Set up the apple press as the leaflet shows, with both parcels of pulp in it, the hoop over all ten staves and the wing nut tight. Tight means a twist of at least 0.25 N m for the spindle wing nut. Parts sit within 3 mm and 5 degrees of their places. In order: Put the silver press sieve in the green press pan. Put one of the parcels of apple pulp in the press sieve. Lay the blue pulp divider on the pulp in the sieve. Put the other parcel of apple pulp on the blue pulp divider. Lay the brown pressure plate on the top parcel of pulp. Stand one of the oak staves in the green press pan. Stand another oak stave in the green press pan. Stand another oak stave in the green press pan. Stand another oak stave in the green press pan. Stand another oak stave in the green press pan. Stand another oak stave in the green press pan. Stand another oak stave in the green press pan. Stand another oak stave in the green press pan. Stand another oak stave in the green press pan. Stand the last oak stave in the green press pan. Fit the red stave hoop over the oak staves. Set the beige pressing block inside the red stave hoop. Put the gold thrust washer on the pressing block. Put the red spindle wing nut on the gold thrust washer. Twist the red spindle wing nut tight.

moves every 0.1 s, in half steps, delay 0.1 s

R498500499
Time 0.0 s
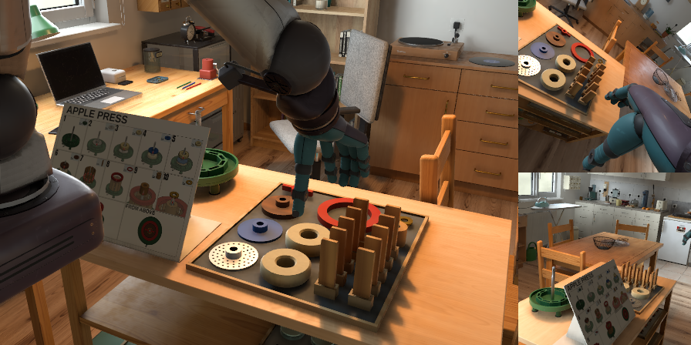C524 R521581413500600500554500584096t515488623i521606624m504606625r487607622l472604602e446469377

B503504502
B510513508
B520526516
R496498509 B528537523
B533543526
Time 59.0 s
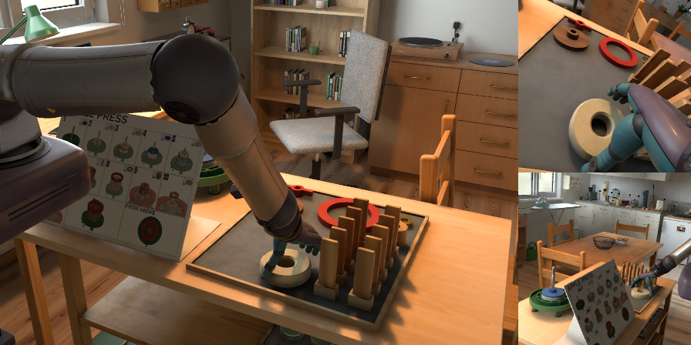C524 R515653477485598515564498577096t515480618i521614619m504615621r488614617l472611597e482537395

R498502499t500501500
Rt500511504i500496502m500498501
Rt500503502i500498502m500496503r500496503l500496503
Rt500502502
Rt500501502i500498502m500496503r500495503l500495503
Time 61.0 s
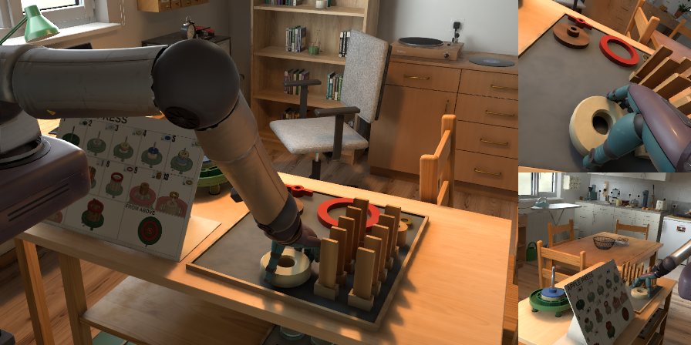C524 R515655477485598515564498577096t515490624i522603625m503603625r488597621l472597606e482538395

R497460501
R498438499
R498426499
R498428499
R497444501
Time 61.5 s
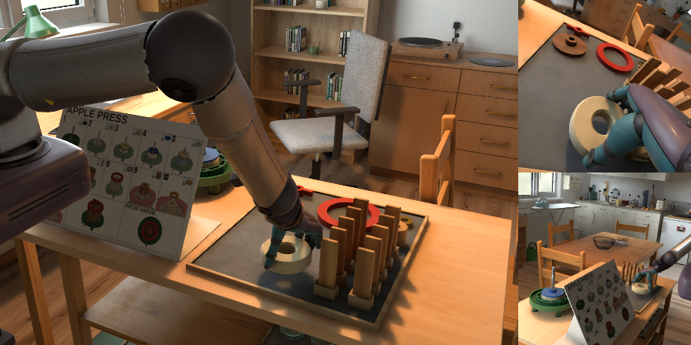C524 R515645477486598515564497577096t516490624i521603625m503603625r487596622l472597606e480530396

hold
hold
R498494499
hold
hold
hold
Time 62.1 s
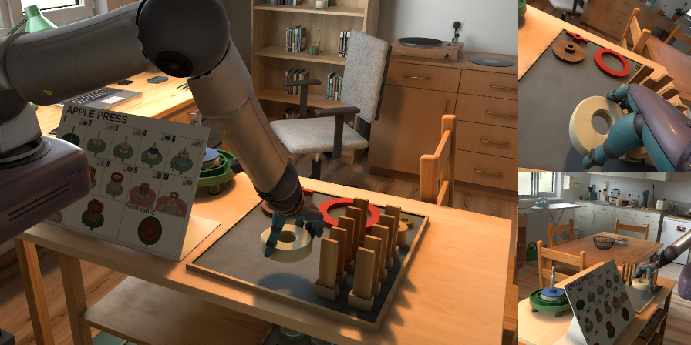C524 R515640477486598515564497577096t516490624i521603625m503603625r487596622l472597606e479524396

R489488517
R480478537500498500500
R466462568t499538504i498479504m502486501r501497500
R455450590501496503500
R446442605501494503500
R443440613503494503500
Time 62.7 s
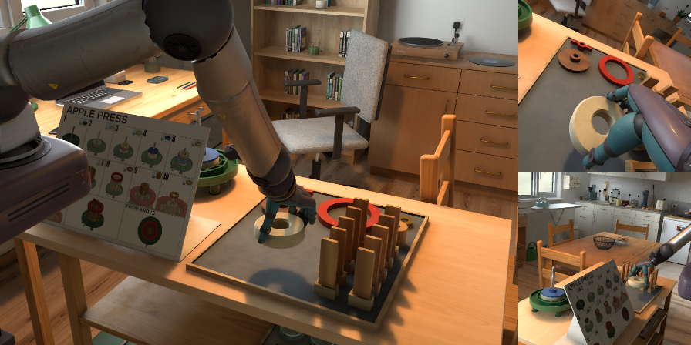C524 R512636484485598515563497577096t515490624i521603625m504603625r488596622l472597606e480519403

R441438617
R441438618503496503500
R439438618503494503500
R439440618
R439442618502494501500
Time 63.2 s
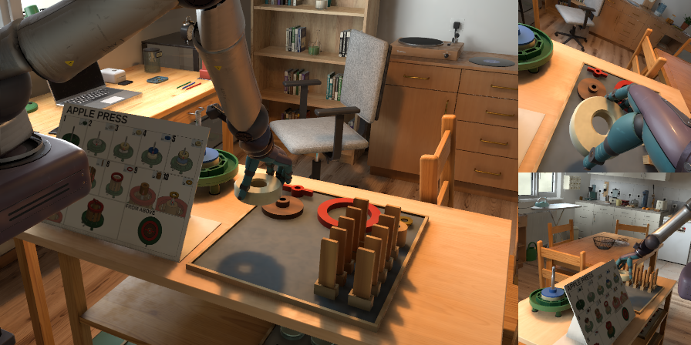C524 R500624508482597516561498579096t514489623i521603625m504603625r488597621l472597606e479507422

R441442618504494502500
R441444618504494502500t501538504
R439446618503494503500
R438448619503494503500
R440450620
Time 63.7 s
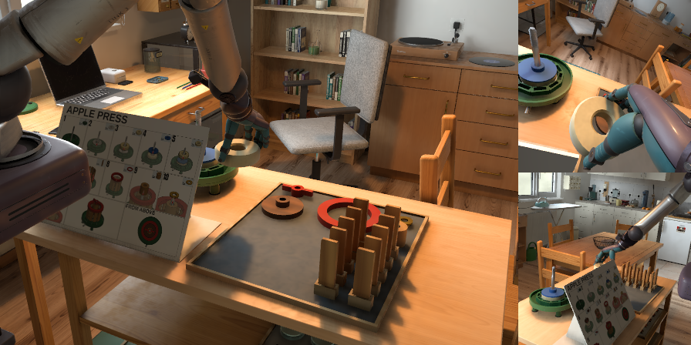C524 R487612535480596517557498582096t515489623i521603625m504603625r488596621l472597606e472497445

R439452622504494502500
R439454622504494502500
R437458621504494502500
R438460624501494503500
R438462624501494503500
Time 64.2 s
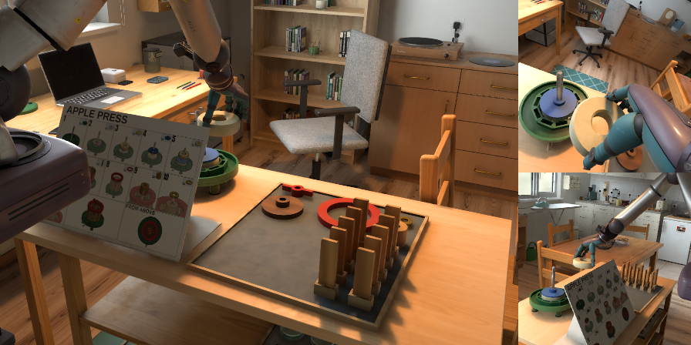C524 R474603560477596518554497584096t515489623i521603625m504603625r488596621l472597606e458491468

R438464624504494502500e398506605
R442470615504496502500t502537504i497480504r500496501e408516592
R447478604504496502500
R462492573
R476506542
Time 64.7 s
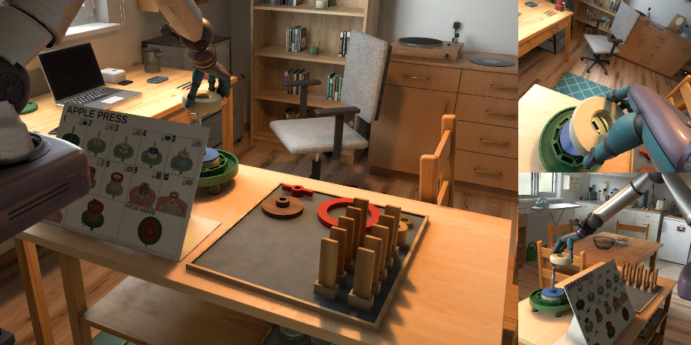C524 R462597586474595518550497586096t516489624i521603625m504603626r487596622l472597606e439492488

R491510516
hold
hold
hold
Rt499537504
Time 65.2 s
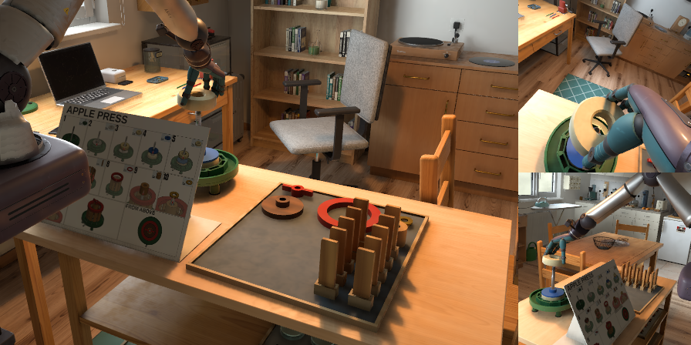C524 R459598591474595518550497587096t516489624i521603625m503603626r487596622l472597606e436495493

hold
R502496494
hold
R502496494
hold
R502498496
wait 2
R502510501499498502500
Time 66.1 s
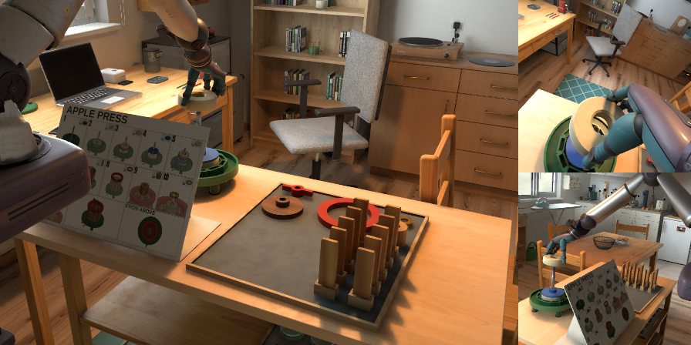C524 R459599591474595518550497587096t516489624i521603625m503603626r487596622l472597606e436495492

R502526501
R502556501t498537504m502485501r501497500
R503582499
R501604498
R501612498
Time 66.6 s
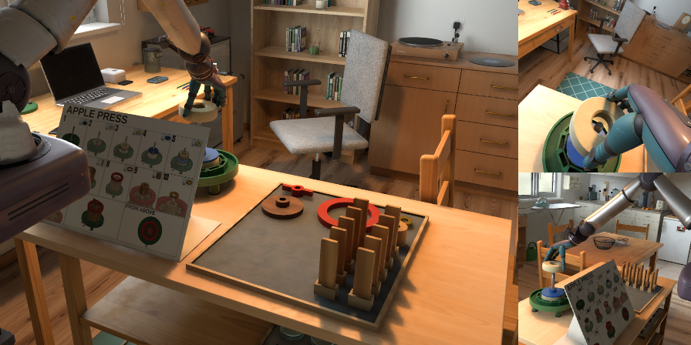C524 R459609591473595517549498587096t514489623i521603625m503603626r488596622l472597606e440500494

R499606497500500500500
R499592497
R502570496
R502552496t501537504
R502538496
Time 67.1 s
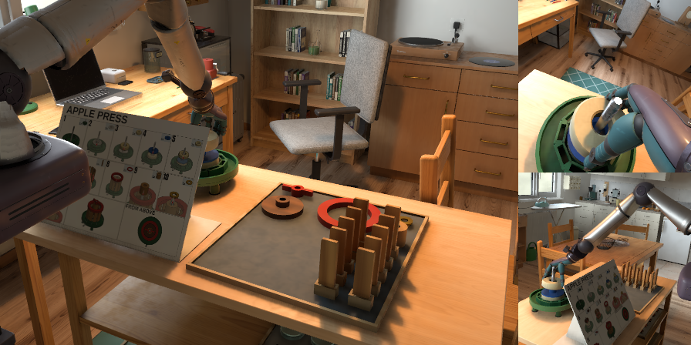C524 R459627592473595517549498587096t514489623i521603625m503603626r488596622l472597606e451516497

R499528497
R499518497
hold
hold
hold
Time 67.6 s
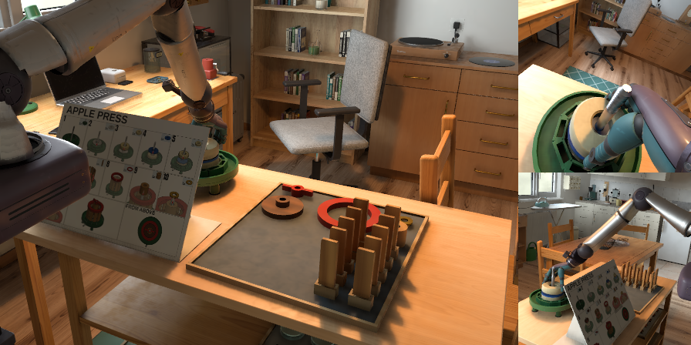C524 R459634592473595517549498587096t514489623i521603625m503603626r488596622l472597606e454521497

R499500497t501527504i498486503m502489500r500497500
Rt500509502i499495501m501496500r500499500
Rt500499500i500501500m500501500r500501500l500501500
R502496496t500498499i500504498m500504499r500504500l500503499
Rt500497499i500507497m500506498r500506500l500504498
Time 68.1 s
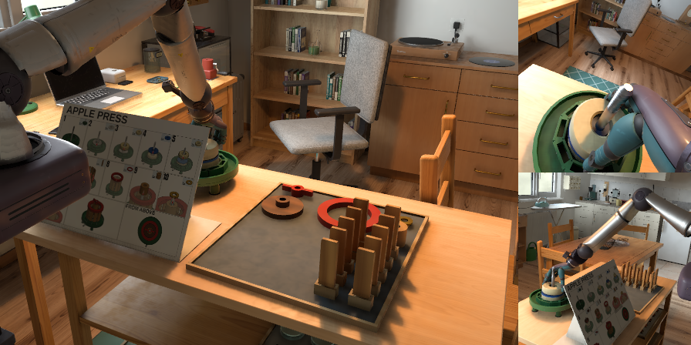C524 R459634592473595517549498587096t514486622i521602625m503603626r487596622l472597606e454521497

Rt501491495i500512494m500510495r500516496l500510494
Rt501492496i500510495m500507497r500514496l501509495
Rt501497498i500508496
Ri500505497l500504497
Rt500503501m501501500l499504497
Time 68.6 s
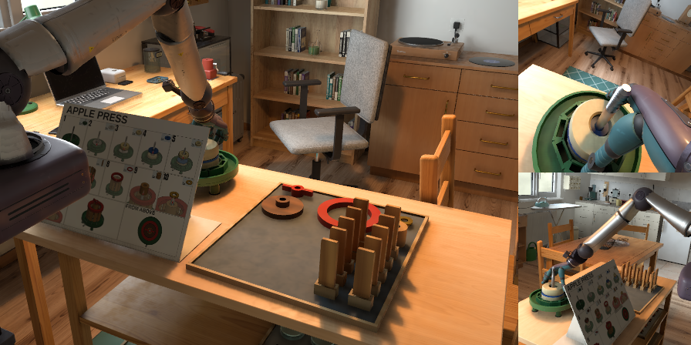C524 R460634591473595517549498587096t515479619i521609623m503613622r487613618l473607600e455521497

Rr500501500
hold
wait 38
R501496498
R507482494
R516466487500502500500
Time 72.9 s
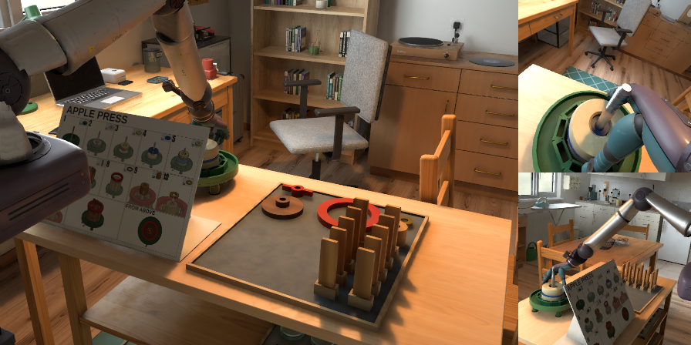C524 R460634591473595517549498587096t515481619i521610623m504613622r487614618l472611598e454521497

R537460468497504497500
R560464449496506494500
R582478432494506493500
R595490422493508491500
R599500417493508491500
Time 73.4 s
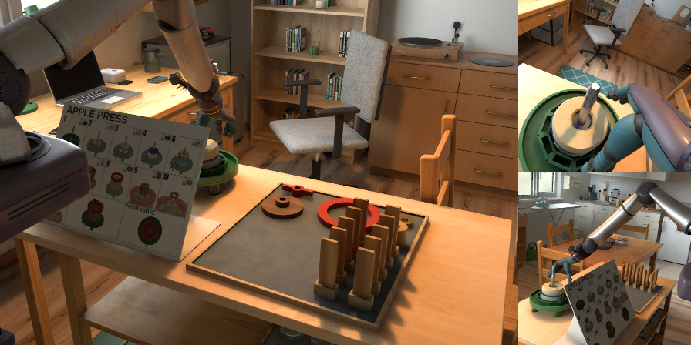C524 R466628586476596517551498586096t515481619i521610623m504613622r487614618l472611598e456514493

R599506417491510490500
R599512417491510490500
R597516416491508490500
R599520417493508491500
R599524417493508491500
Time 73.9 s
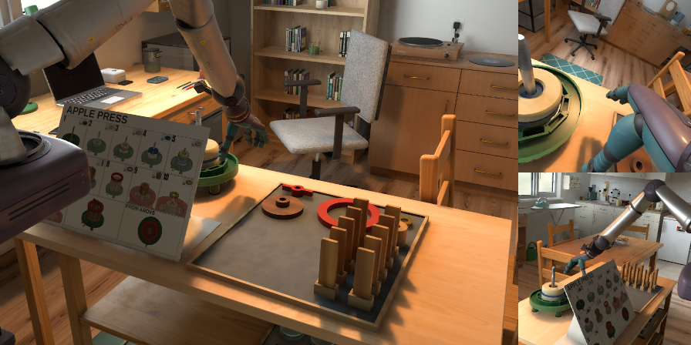C524 R487629570483598513556499583096t515481619i521610623m504613622r487614618l472611598e463512484

R598528419493510491500
R595532422491510490500
R583536428493508491500
R570538440492506493500
R548536457
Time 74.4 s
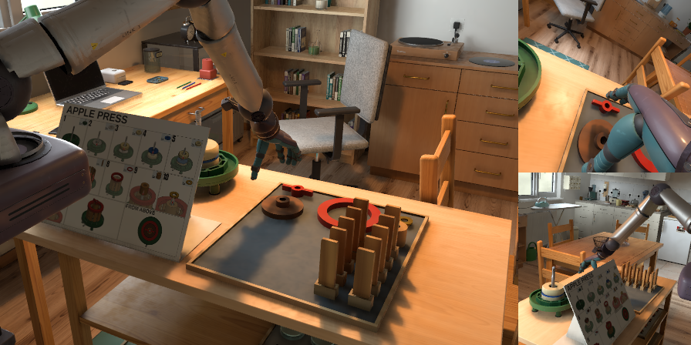C524 R510635552491599508562500579096t515481619i521610623m504613622r487614618l472611598e471516476

R527530476497504497500
R509520489
hold
hold
hold
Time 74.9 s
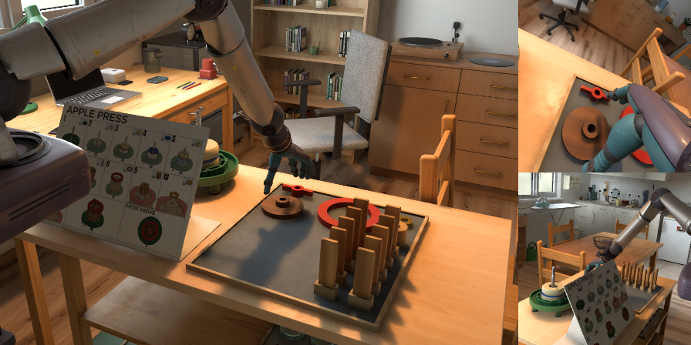C524 R516641547493600506564500577096t515481619i521610623m504613622r487614618l472611598e474521475

hold
hold
R497498501
R496498500
hold
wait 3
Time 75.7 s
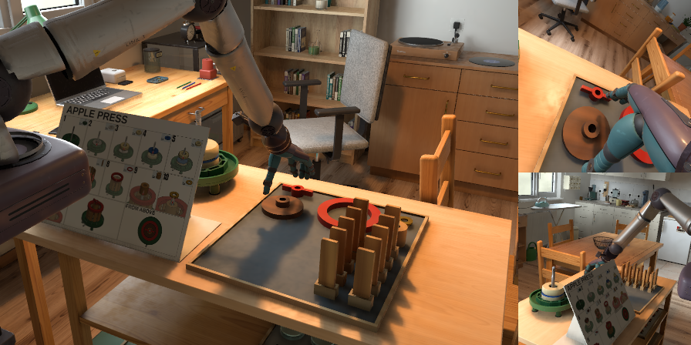C524 R516641547493600505564500577096t515481619i521610623m504613622r487614618l472611598e474520475

Ri501504498
Rt500501501i501503499m500499500r500492502l500498501
Rt500504502i502499500m501497501r500458499l501482508
Rt500507504i502497502m502494503r502431474l505445502
Ri502495502m502494503r503439455l507432475
Rr502469452l505451457
Rr501493472l503481463
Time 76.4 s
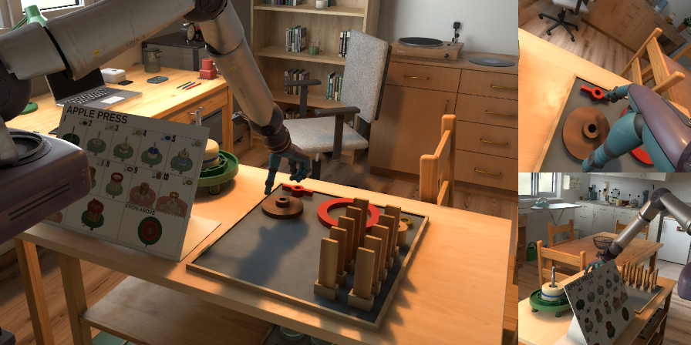C524 R516641547493600506564500577096t515487623i523607624m506608625r489542586l477546589e474520475

Rl501498484
Rr500501497l501500494
Rr500500498l500501497
Rr500500499l500501497
hold
Rt500504501i500497501m500497500
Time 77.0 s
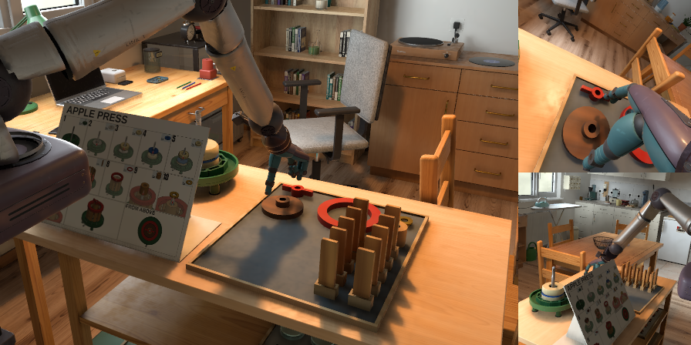C524 R516641547493600505564500577096t515488623i524606624m506607625r490540566l478539560e474520475

R500512500t500516501i500485501m500487500
R500530500
R500546500t500512500i500489500m500487500
R501552498t500511500i500490500m500488501
R499546497t500507500i500495500m500488500
R499536497t500506500i500496500m500495500
